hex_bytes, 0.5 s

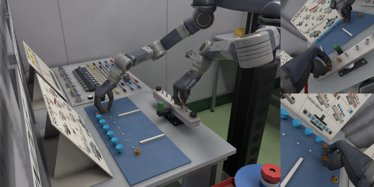R -190 603 1064, 0 100 0, -90 0 -44, 14, tips 15 31 124, 24 60 126, 6 60 125, -10 40 66, -21 40 59. L 160 519 958, 0 100 1, 90 0 43, 7, tips 15 -35 125, 24 -55 125, 6 -59 125, -10 -43 57, -21 -42 51. Base. Camera 625, -2 45 90, 100 3 0

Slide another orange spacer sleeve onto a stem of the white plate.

800800800800800800FFF80284F7F37FF7C77F58017D37F68008007F27FE8007F47FE809888800800800FFF8107FD7F68008008008028117F8800800800800800800800800800
